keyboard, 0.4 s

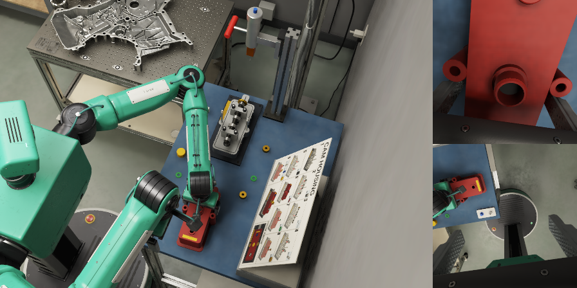R -117 1148 398, 0 100 0, -34 0 -94, 110. L -41 1632 634, 0 100 0, -95 0 30, 101. Base. Camera 1672, 1 88 48, 100 -1 0

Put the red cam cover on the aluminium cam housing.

L> f5
